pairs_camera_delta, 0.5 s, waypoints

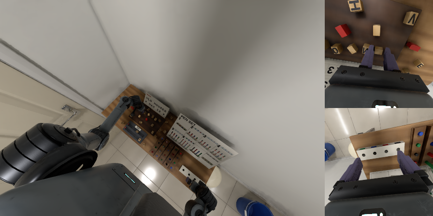R 207 498 699, 0 36 93, -80 -56 22, 94. L -193 25 985, 0 36 93, -82 -54 21, 29. Base. Head 37 69. Camera 971, 0 -36 -93

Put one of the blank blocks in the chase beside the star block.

R: position x=+0 y=+0 z=+0 | L: position x=+0 y=+4 z=+12 rotation rx=+0.0 ry=+0.1 rz=+0.1 grip=-16 | base forward=+0 left=+0 turn_left=+0.0 | head pan=-0.1 tilt=+0.0
